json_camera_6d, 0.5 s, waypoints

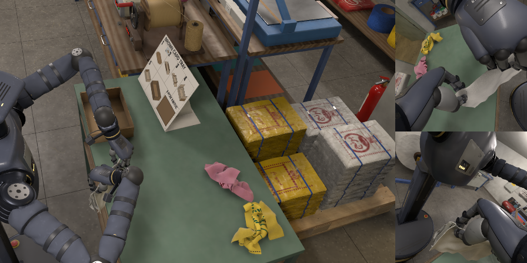R -375 209 1479, -35 57 74, -81 -58 7, 0, tips 14 33 125, 24 48 125, 8 49 126, -10 43 56, -22 41 51. L -312 127 1570, -31 58 75, -83 -55 9, 0, tips 16 -40 123, 23 -55 125, 7 -55 125, -11 -43 56, -22 -42 51. Base. Camera 2270, 11 -69 -72
{"right": {"position": [-0.375, 0.209, 1.479], "rotation": [-0.469, 0.582, -0.665, -0.812, -0.580, 0.065], "gripper": 0.000, "thumb": [0.014, 0.033, 0.125], "index": [0.024, 0.048, 0.125], "middle": [0.008, 0.049, 0.126], "ring": [-0.010, 0.043, 0.056], "little": [-0.022, 0.041, 0.051]}, "left": {"position": [-0.312, 0.127, 1.570], "rotation": [-0.472, 0.593, -0.653, -0.827, -0.555, 0.094], "gripper": 0.000, "thumb": [0.016, -0.040, 0.123], "index": [0.023, -0.055, 0.125], "middle": [0.007, -0.055, 0.125], "ring": [-0.011, -0.043, 0.056], "little": [-0.022, -0.042, 0.051]}, "base": [0.000, 0.000, 0.000]}

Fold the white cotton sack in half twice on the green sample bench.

{"right": {"position": [-0.407, 0.244, 1.438], "rotation": [-0.303, 0.653, -0.694, -0.841, -0.525, -0.127], "gripper": 0.000, "thumb": [0.017, 0.058, 0.115], "index": [0.020, 0.037, 0.120], "middle": [0.004, 0.036, 0.118], "ring": [-0.011, 0.043, 0.056], "little": [-0.021, 0.041, 0.051]}, "left": {"position": [-0.367, 0.151, 1.536], "rotation": [-0.304, 0.663, -0.684, -0.863, -0.496, -0.098], "gripper": 0.000, "thumb": [0.018, -0.059, 0.115], "index": [0.022, -0.045, 0.121], "middle": [0.006, -0.045, 0.120], "ring": [-0.010, -0.043, 0.055], "little": [-0.022, -0.042, 0.051]}, "base": [0.000, 0.000, 0.000]}
